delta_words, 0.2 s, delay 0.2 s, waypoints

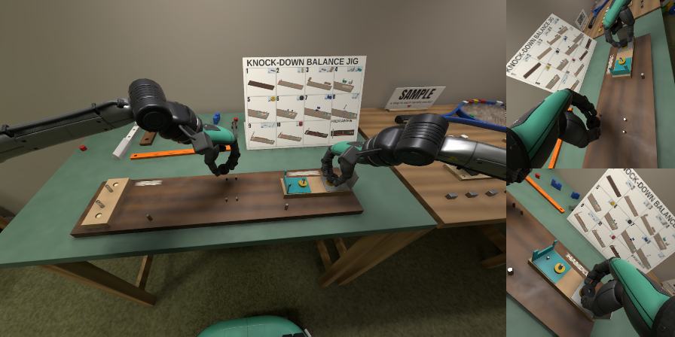R 217 361 324, 0 100 0, -27 0 96, 22, tips 15 27 124, 24 64 125, 6 66 126, -10 40 60, -21 40 54. L -70 327 321, -1 100 0, -71 -1 -71, 23, tips 16 -27 125, 24 -64 125, 7 -66 126, -10 -41 61, -21 -40 56. Base. Head -5 38. Camera 435, 1 72 70, 100 -1 0

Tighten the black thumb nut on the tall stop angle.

R down 1 away 1 cw 44 close 15t501508498i499499499m500494498r500501498l500501499 L near 1 tipaway 0 close 15t500496499i500501500m500503499r500500499l500500500 B500500500
